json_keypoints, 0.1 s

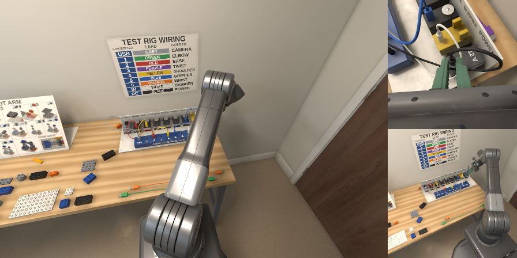R 706 -268 82, 25 63 -73, 93 -37 0, 11. Base. Head -12 44. Camera -87 -19 755, 70 -15 -70, -21 -98 0
{"arm": {"points": [675.4, -343.6, 170.0, 691.6, -261.9, 82.3, 720.2, -273.4, 82.3]}, "base": [0.0, 0.0, 0.000], "head": [-0.209, 0.769]}

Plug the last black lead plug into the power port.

{"arm": {"points": [677.3, -340.7, 163.8, 698.5, -260.9, 76.2, 717.1, -268.4, 76.1]}, "head": [-0.207, 0.767]}
